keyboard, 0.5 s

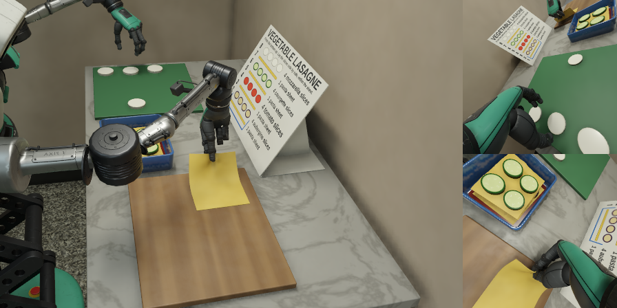R -6 702 989, 13 84 -53, -21 54 81, 0, tips 15 40 125, 24 48 125, 7 48 126, -10 43 56, -22 42 51. L -319 668 1567, 0 100 0, -89 0 45, 63, tips 15 -8 124, 24 -86 126, 6 -85 125, -10 -40 66, -22 -39 59. Base. Camera 771, 4 57 82, 100 -6 0

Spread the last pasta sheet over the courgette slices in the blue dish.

R> d3 r63 s19 i6 j2
